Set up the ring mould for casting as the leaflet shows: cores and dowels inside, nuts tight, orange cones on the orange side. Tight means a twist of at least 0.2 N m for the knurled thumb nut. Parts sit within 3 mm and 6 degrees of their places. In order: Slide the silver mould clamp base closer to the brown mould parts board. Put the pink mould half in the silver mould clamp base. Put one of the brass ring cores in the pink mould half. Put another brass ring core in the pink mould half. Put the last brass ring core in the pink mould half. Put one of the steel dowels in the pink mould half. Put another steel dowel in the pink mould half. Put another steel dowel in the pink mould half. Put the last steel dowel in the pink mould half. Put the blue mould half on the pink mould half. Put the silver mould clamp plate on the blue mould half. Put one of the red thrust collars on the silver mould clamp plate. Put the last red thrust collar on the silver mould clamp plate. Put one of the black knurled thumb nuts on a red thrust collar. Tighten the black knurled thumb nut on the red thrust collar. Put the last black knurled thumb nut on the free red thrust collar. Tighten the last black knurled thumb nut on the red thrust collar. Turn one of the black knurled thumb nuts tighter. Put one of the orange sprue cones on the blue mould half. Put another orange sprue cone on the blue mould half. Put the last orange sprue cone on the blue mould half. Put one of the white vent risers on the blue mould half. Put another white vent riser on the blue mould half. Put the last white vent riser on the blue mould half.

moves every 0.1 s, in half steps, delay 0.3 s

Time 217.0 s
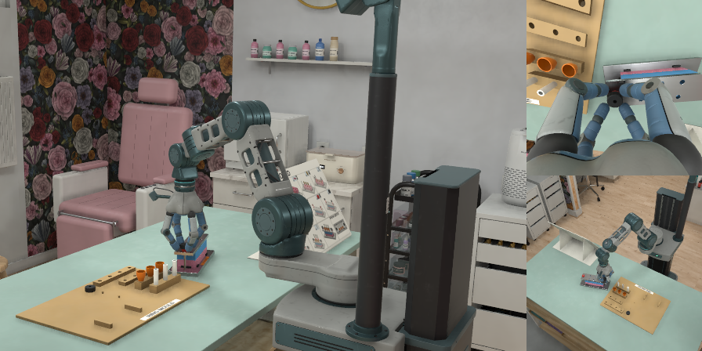C511 R446645710500600500580500560032t500474657i525500657m500525657r474500657e490548662

R499500502500388500500
R499500502500386500500
R500500500500386500500
R502500501500388500500
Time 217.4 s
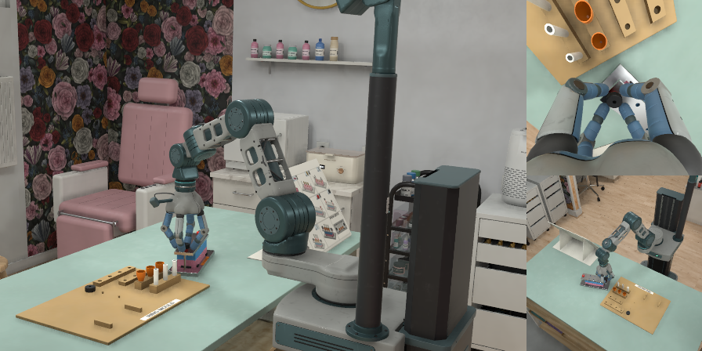C511 R446645710499600500519500598032t500474657i525500657m500525657r474500657e492547664

R500500500500388500500
R500500500500388500500
R500500500500388500500
R500500500500386500500
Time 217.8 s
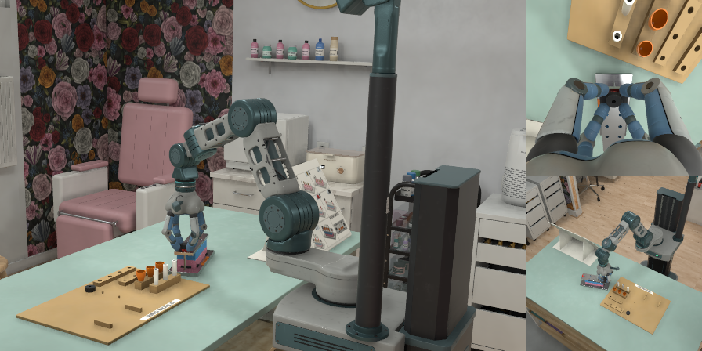C511 R446645710499600499432500573032t500474657i525500657m500525657r474500657e493547666

R500500500500386500500
R502500501500388500500
R503498499500388500500
R500498500500386500500
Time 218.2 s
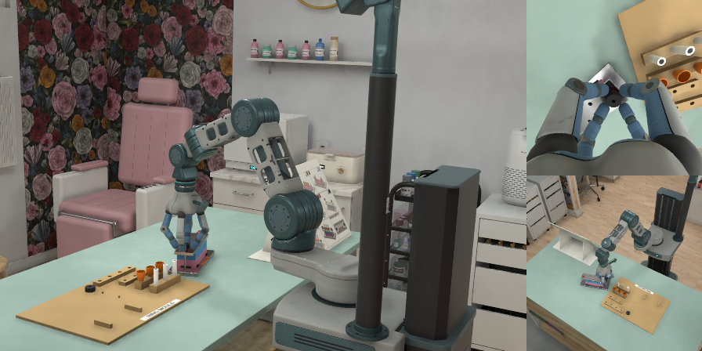C511 R446645710500600499400500498032t500474657i525500657m500525657r474500657e495547669

R498500499500386500500
R500502500500388500500
R500500500502388501500
R500500500502388501500
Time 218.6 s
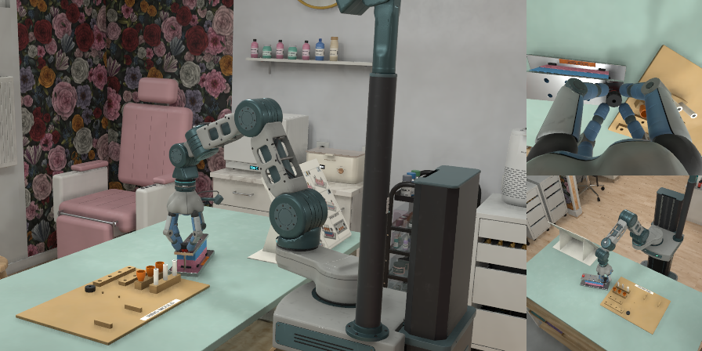C511 R446645710501600499434500425032t500474657i525500657m500525657r474500657e497547671

R500500500500388500500
R500500500500386500500
R500500500500412500500
R500498500500456500500
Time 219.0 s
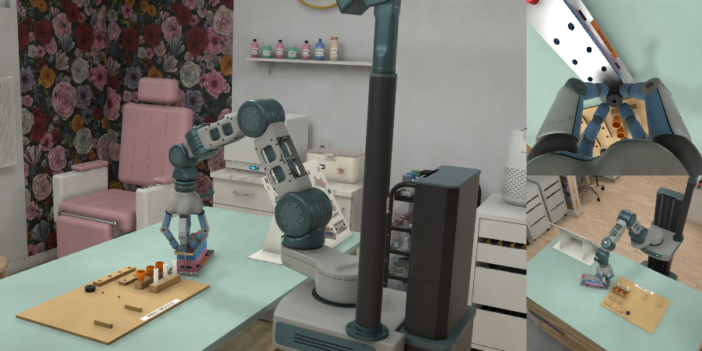C511 R446645710501600501511500401032t500474657i525500657m500525657r474500657e499547673

hold
R500500500
hold
Rt500505500i496500500m500497500r504500500
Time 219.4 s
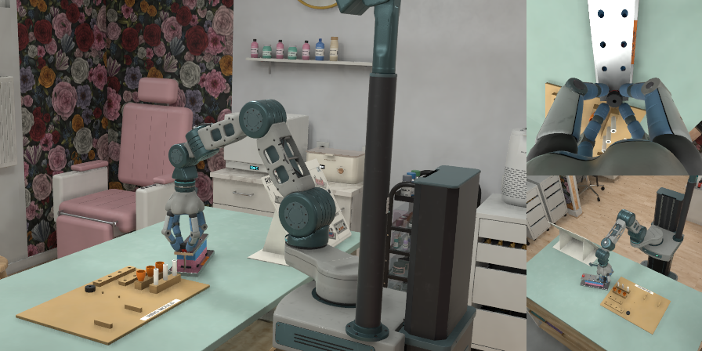C511 R446645710501600501558500418032t500474657i525500657m500525657r474500657e500548674

hold
Rt500505500m500497501r505500500
Rt500505500i496500501m500497501r505500500
R500500500500508500500t500499500m500496500r505500500
R500500500500546500500t500502499i499500499m500498499r501500499
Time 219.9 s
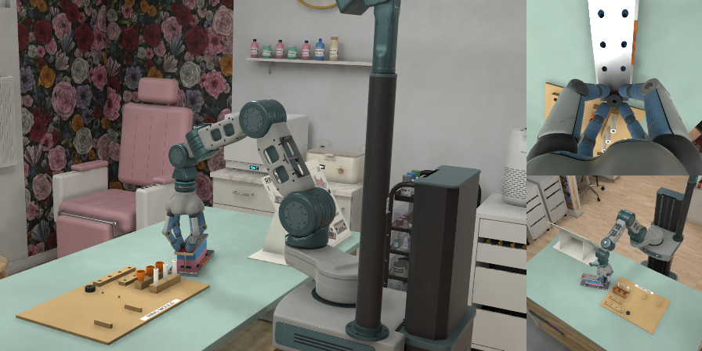C511 R446645710501600501558500419027t500478657i523500657m500523657r477500657e500548674

R500500500500588500500t500507496i492500495m500491495r508500495
R500500500500610500500t500513494i484500491m500484491r516500491
R500500500500614500500t500515493i480500489m500479489r520500489
R500500500500614500500
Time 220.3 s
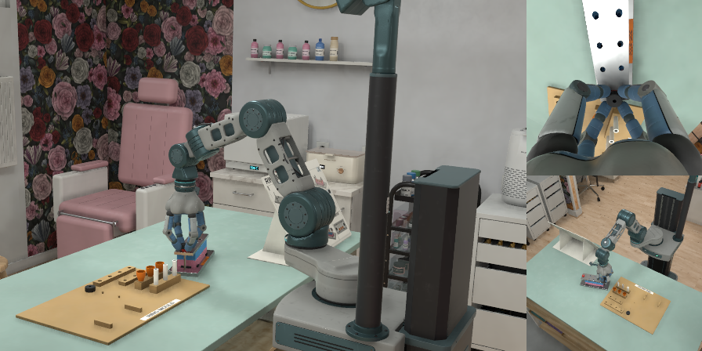C511 R446645710501600501546500411025t500478658i522500658m500522658r480500658e500548674

R500500500500612500500r519500490
R500498500500612500500
R500500500500614500500
R501500498500614500500
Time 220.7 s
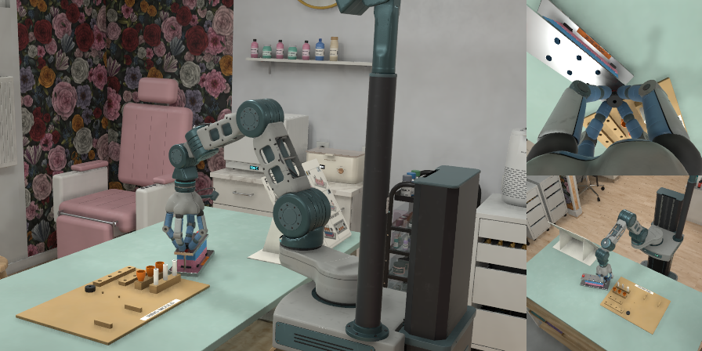C511 R446645710501600500467500406021t500480657i520500656m500520657r481500656e498547672

R499500497500614500500
R499500497500612500500
R499500497500612500500
R498500499500612500500
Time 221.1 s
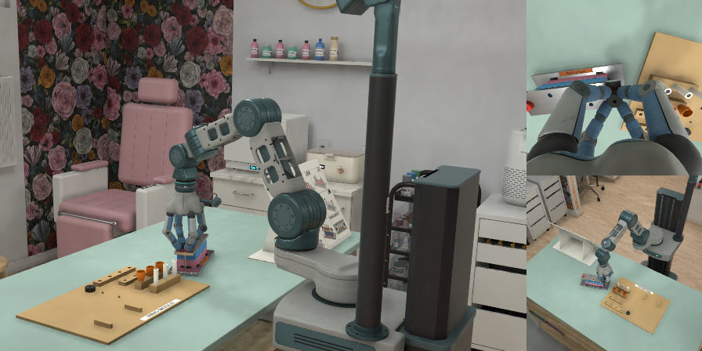C511 R446645710500600500408500461021t500480657i520500656m500520657r481500656e496547670

R498500499500614500500
R498500499499614502500
R498500499499612502500
R498500499500612500500
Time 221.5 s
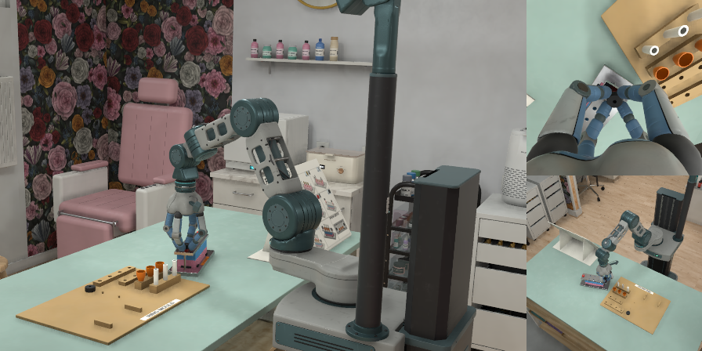C511 R446645710500600500409500542021t500480657i520500656m500520657r481500656e494547668

R498500499500614500500
R498500499500614500500
R498500499500612500500
R497500501500612500500
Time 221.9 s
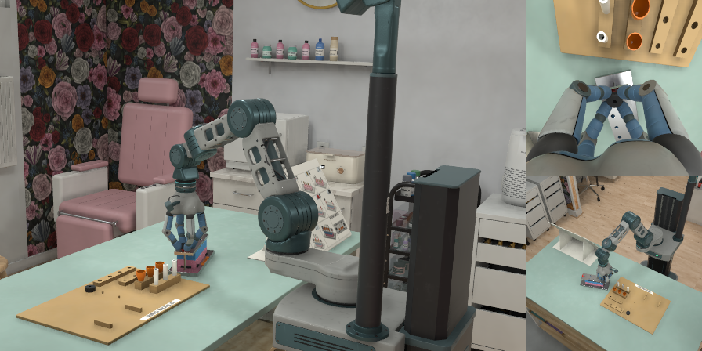C511 R446645710499600500471500596021t500480657i520500656m500520657r481500656e493547665

R497498501500614500500
R499498502500614500500
R500500500502614501500
R500500500502614501500
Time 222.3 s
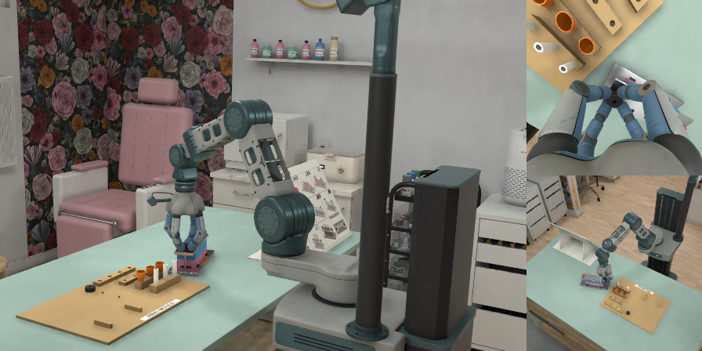C511 R446645710500600500551500586021t500480657i520500656m500520657r481500656e491547663

R500500500500614500500
R500500500500612500500
R500498500500604500500
R500498500500568500500
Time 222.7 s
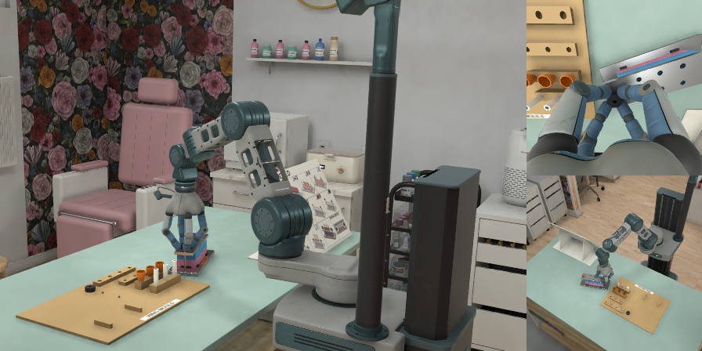C511 R446645710499600501598500519021t500480657i520500656m500520657r481500656e489548661

hold
hold
hold
hold
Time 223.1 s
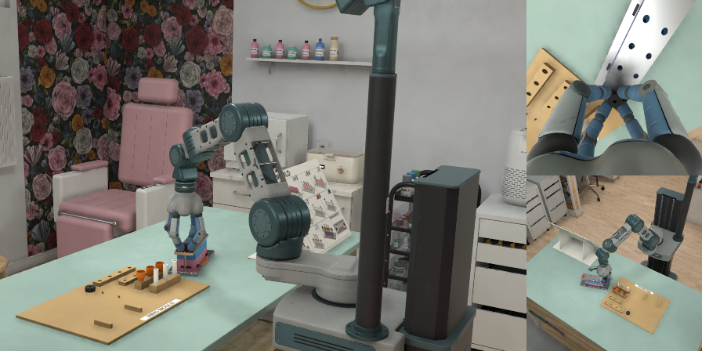C511 R446645710500600500588500452021t500480657i520500656m500520657r481500656e488549660

hold
R502498501
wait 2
Rt500507497i490500496m500490496r509500496
Rt500501500i501500500m500501500r501500500
Rt500498500i502500500m500502500r498500500
Rt500496500i504500500m500504500r496500500
Rr497500499
Ri501500500m500501500
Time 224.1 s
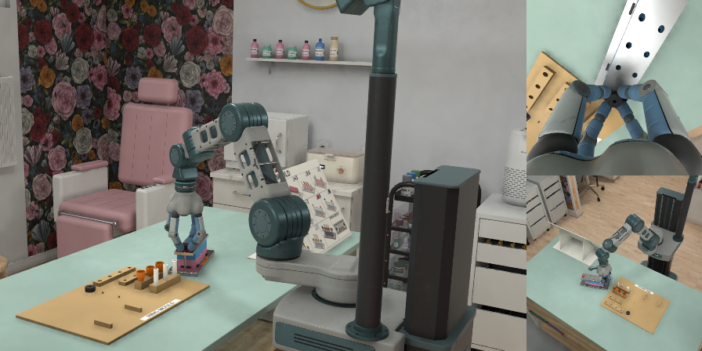C511 R446645710500600501587500451024t500479658i522500657m500522657r480500657e488549660

Rt500499500m500501500r498500500
Rt500499500i501500500
R500500500500478500500t500499500m500501500r498500501
R500498500500438500500t500499500
R500498500500410500500
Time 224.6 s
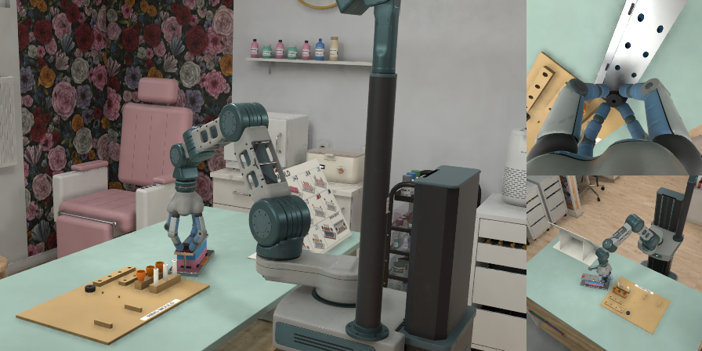C511 R447645710500600501587500451030t500476657i524500657m500525657r476500656e488549660

R500500500500400500500
R498500499500422500500r499500500
R500500500500460500500
hold
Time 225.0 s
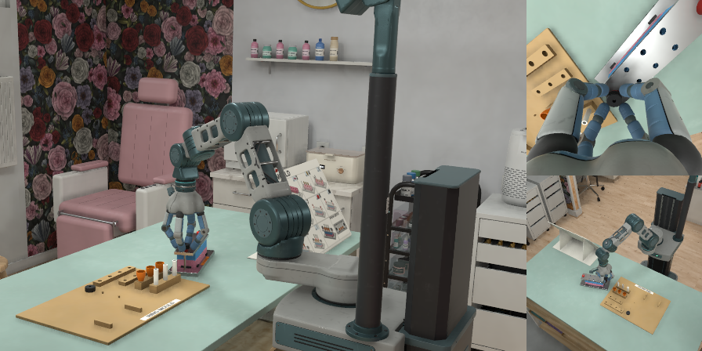C511 R447645710500600501599500487032t500475657i525500657m500525657r475500657e489548661

hold
hold
hold
Rt500505500i496500500m500496500r504500500
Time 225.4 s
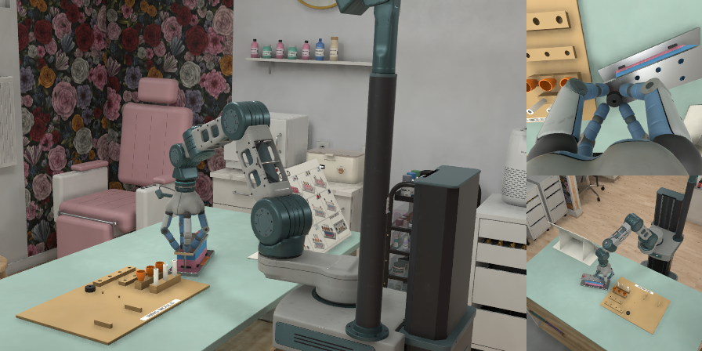C511 R447645710500600500597500523032t500474657i525500657m500526657r474500657e489548661

hold
Rt500505500m500496500r504500500
Rt500501500i496500500m500496500r505500500
R500500500500508500500m500500501
R500500500500542500500t500501500i501500500m500499500r501500500
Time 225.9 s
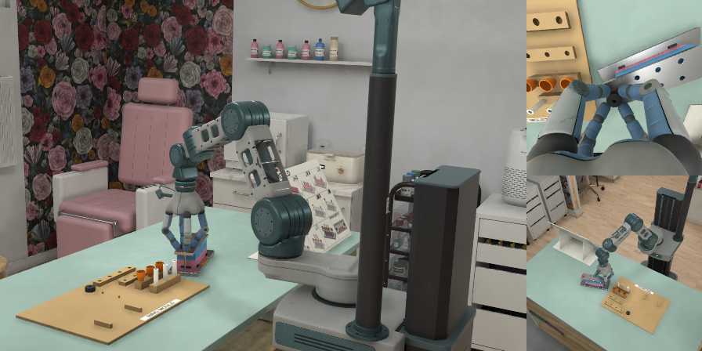C511 R446645710500600500597500523025t500478658i522500657m500523657r477500657e489548661

R501500498500578500500t500507497i493500497m500491496r507500496
R500500500500598500500t500512494i485500492m500483491r515500492
R500500500500594500500t500515492i479500489m500478488r520500489
R502500501500560500500t500514493
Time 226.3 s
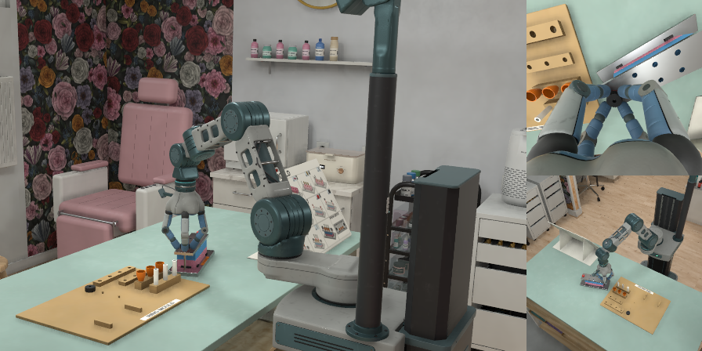C511 R446645710500600500600500502024t500479658i522500657m500522658r479500658e489548661

Rm500480489
R502498501500504500500
hold
hold
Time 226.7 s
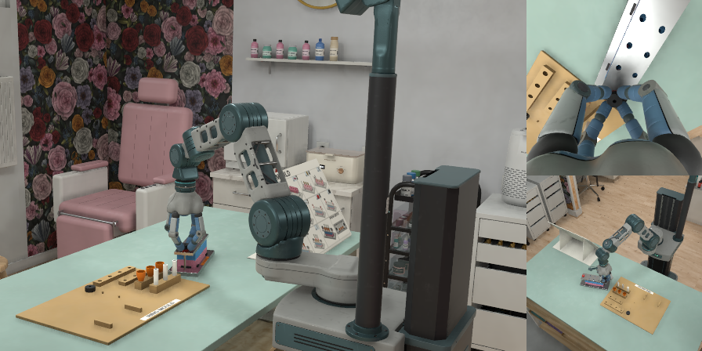C511 R446645710500600501587500451021t500480657i520500657m500520657r481500656e488549660

Rt500507497i490500495m500490495r510500495
Rt500499500i501500500m500499500r501500500
Rt500498500i502500500m500502500r498500500
Rt500496500i504500500m500504500r496500500
R500500500t500497500i504500500m500504500r496500500
Ri502500500m500503500
Rt500498500i502500500m500502500r498500500
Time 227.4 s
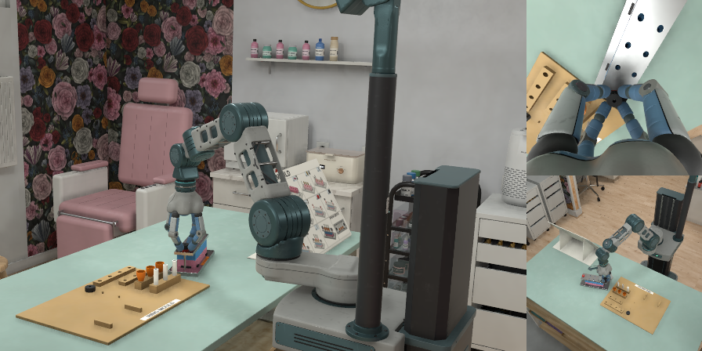C511 R447645710500600501587500450025t500478657i522500657m500522657r479500657e488549660

Rt500498500r498500500
R500490500m500501500r498500500
R499472497i501500500m500501500
R487462489500492500500
R467462472500476500500
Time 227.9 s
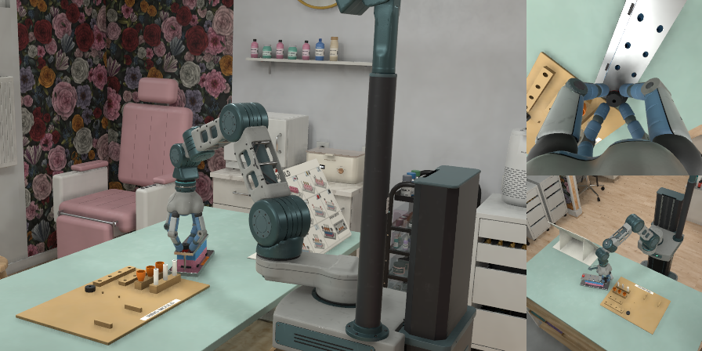C511 R447645710500600501587500450032t500474657i525500657m500526657r475500657e488549660

R445470458500456500500
R432480447500438500500
R430488444500426500500
R433494448500420500500
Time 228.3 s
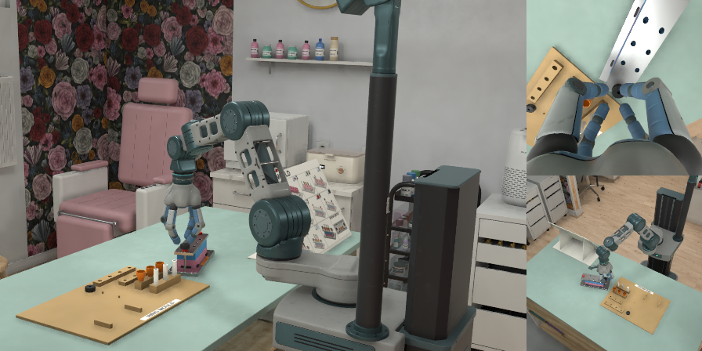C511 R445639709500600501589501454034t500474657i526500657m500527657r474500657e489547657

R438500451500420500500
R439504456500420500500
R443504457500420500500
R445506458500420500500
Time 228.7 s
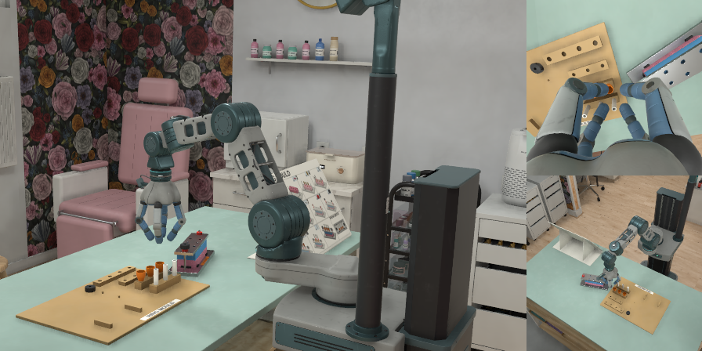C511 R429635697500600501600500507034t500474657i526500657m500527657r474500657e483548653

R447506458499420502500
R447510458499420502500
R445512458500420500500
R441514457500420500500
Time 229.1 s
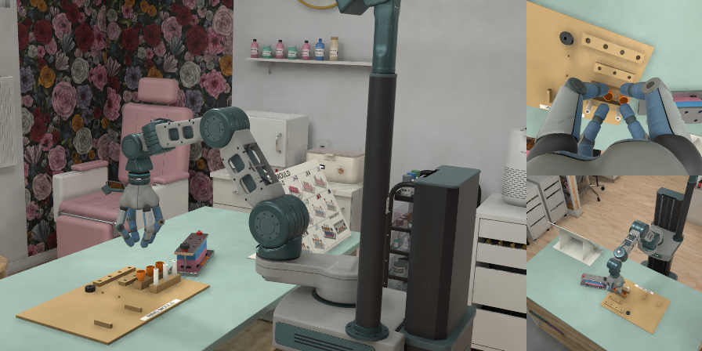C511 R416636687500600501579500562034t500473657i526500657m500527657r474500657e476552652

R440516454499420502500
R437520451499422502500
R440524452499432502500
R448528459500448500500
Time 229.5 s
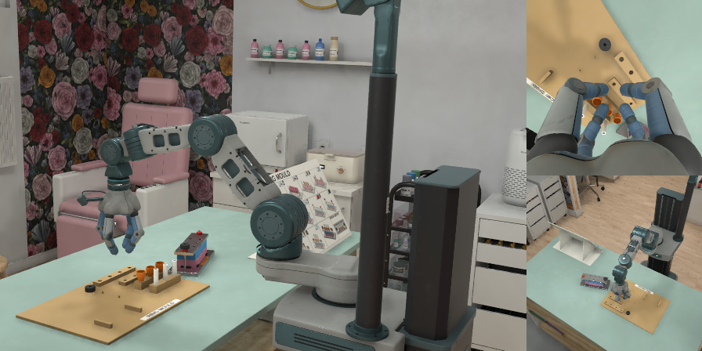C511 R404638678500600500530500595034t500473657i526500657m500527657r474500657e469557650

R462526470500464500500
R475526481499480502500
R486520491499492502500
hold
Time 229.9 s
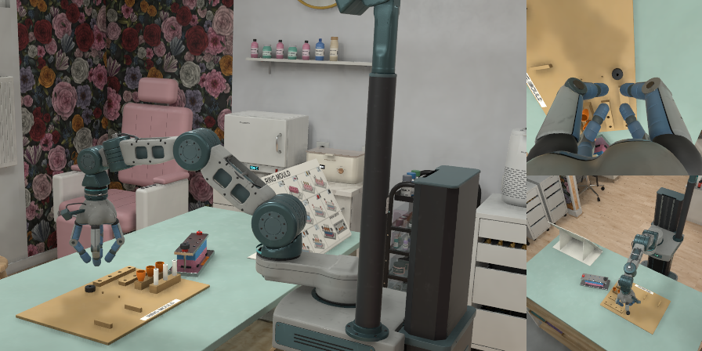C511 R392643669500600500481500598034t500473657i526500657m500527657r473500657e460566648

R498502499
hold
hold
hold
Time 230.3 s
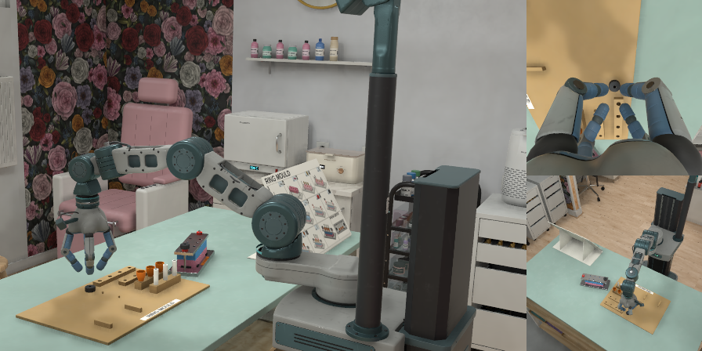C511 R388647666500600499471501596034t500473657i526500657m500527657r474500657e457570647

hold
R502512501
R503528503
R503540503
R501544503500498500500
R500542500
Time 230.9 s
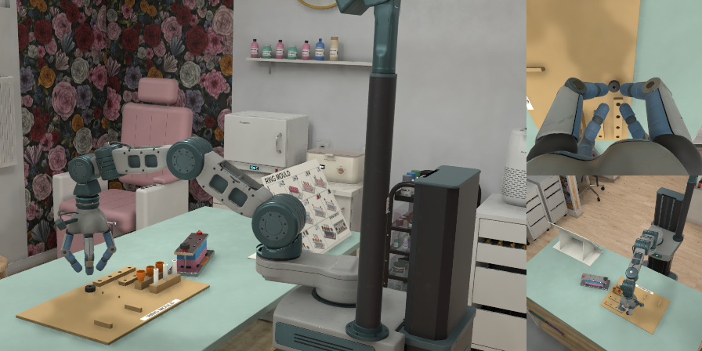C511 R388648666500600499472501596034t500473657i526500657m500527657r474500657e457570647

R500536500
R500526500
R500516500
R502508501
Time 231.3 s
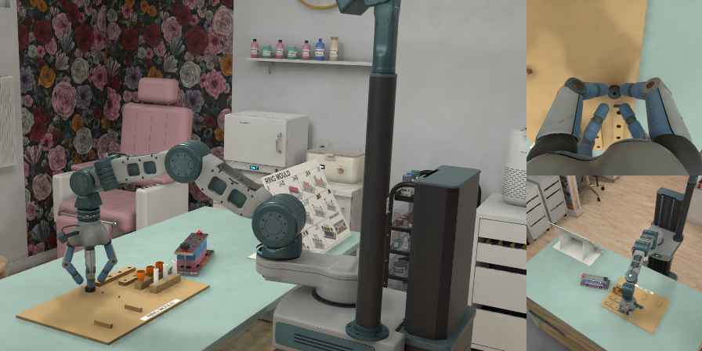C511 R389656666500600499471501596034t500473657i526500657m500527657r473500657e456573647

hold
hold
hold
hold
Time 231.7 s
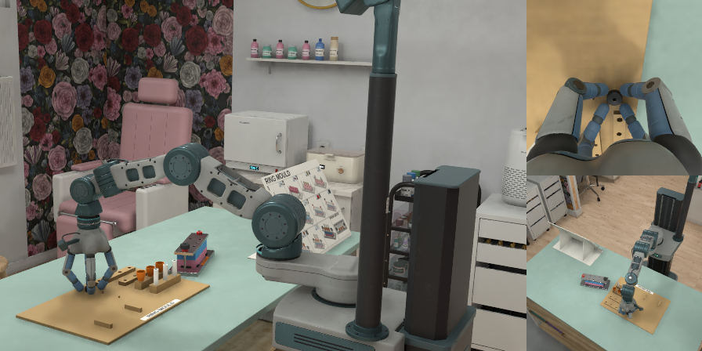C511 R389661666500600499471501596034t500473657i526500657m500527657r473500657e455574648

hold
R498500499
hold
R500502500
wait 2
Rt500504500i496500500m500496500r504500500
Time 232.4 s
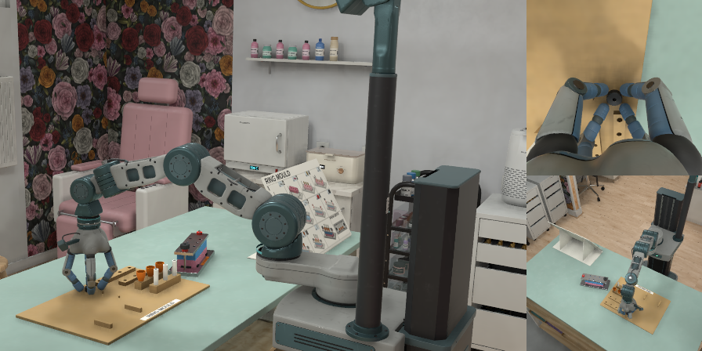C511 R389661666499600499471500596034t500474657i526500657m500526657r474500657e455574648

hold
Rt500505500m500495500r504500500
R500502500500500500500t500505500i496500500m500495500r504500500
R501502498t500505500m500494499r504500500
Rt500505500i496500500m500494499r504500500
Rt500502499i498500499m500495498r503500499
